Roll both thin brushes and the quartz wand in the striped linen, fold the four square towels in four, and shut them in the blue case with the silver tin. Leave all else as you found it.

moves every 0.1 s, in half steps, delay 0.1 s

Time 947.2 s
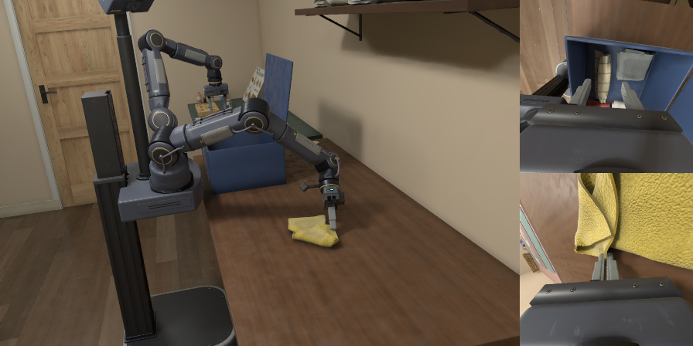C520 R547672585496575434505567575002e491578610 L443611798500600500598500522056e384523756

hold
hold
R498494499502500500500
R496490499506502499500
R495484497508506498500
R495480497512508497500
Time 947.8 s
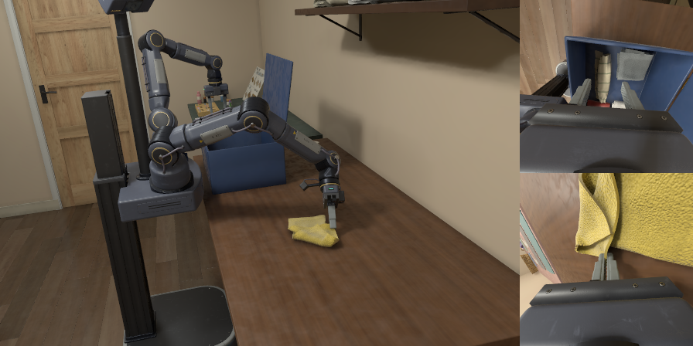C520 R547671585496576436506565576002e490577609 L443611798500600500598500522056e384523756

R495474497514510497500
R495470497517512496500
R495468495517512496500
R495468495517512496500
R493470496517512496500
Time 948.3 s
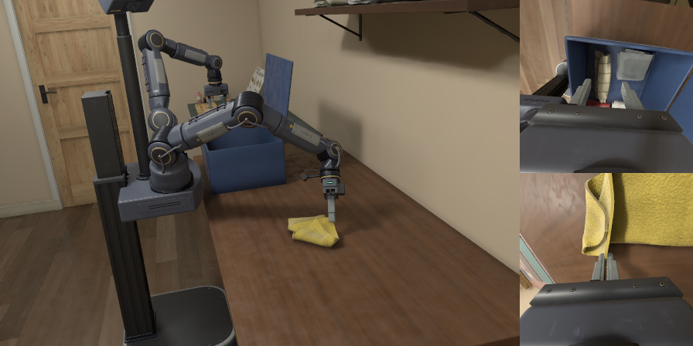C520 R546664584493584447515554583002e486571604 L443611798500600500598500522056e384523756

R493468496519514495500
R493468496519514495500e480484468
R493470496517514494500e480486470
R490476494515514494500
R490480492513516495500
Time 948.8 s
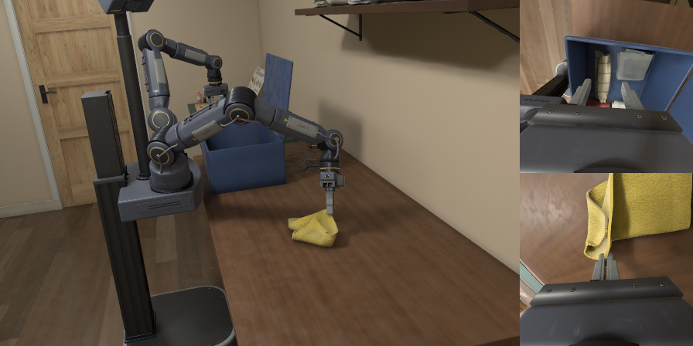C520 R545656583492592462528539588002e481566596 L443611798500600500598500522056e384523756

R487484491513518495500
R485486489513518493500
R484488487511518493500
R485486489511518495500
R485486489511520495500
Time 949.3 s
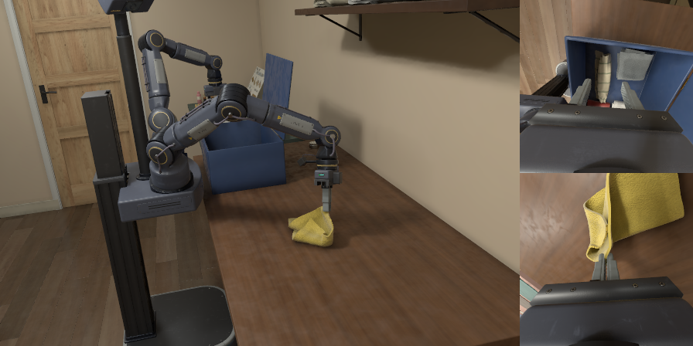C520 R542653581492596473544528586002e476563591 L443611798500600500598500522056e384523756

R485486489511520493500
R484488487511518493500
R485488489511518495500
R487486489511518495500
R487486489511518493500
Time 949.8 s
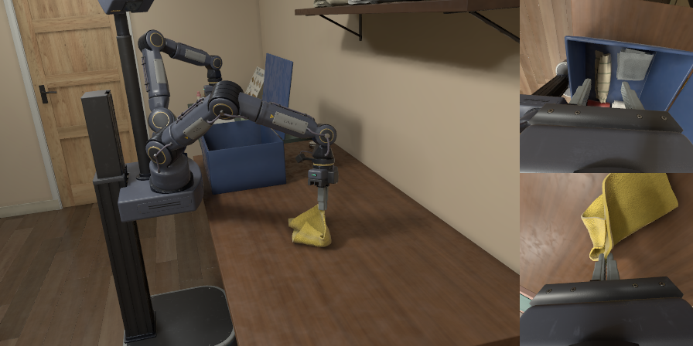C520 R538650578493598484559517579002e471560586 L443611798500600500598500522056e384523756

R485486489511520493500
R485486489511520493500
R487488491511518495500
R486488487509518496500
R487488489509520494500
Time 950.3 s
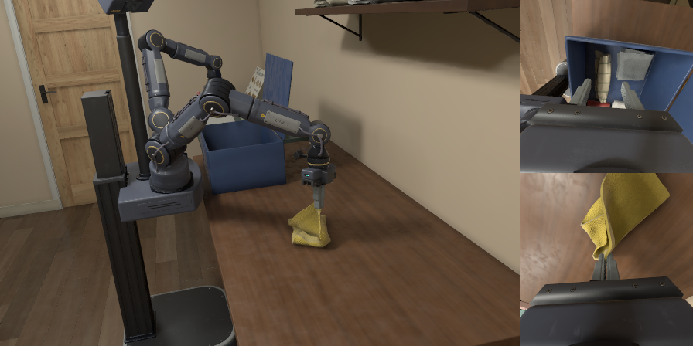C520 R535647575497600494572506569002e466557582 L443611798500600500598500522056e384523756

R484490487509520494500
R484494487507520496500
R482500488504522499500
R482502488502522500500
R482504486500522500500
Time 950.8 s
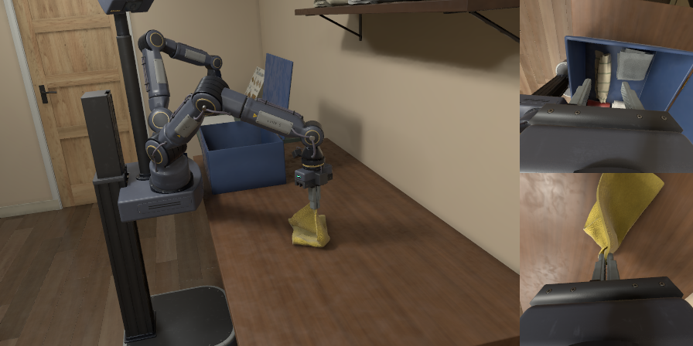C520 R531645572500600500584500554002e461554580 L443611798500600500598500522056e385523756

R482504486500522500500
R482504488500522500500
R481504488500522500500
R481506488500522500500
R482506488500522498500
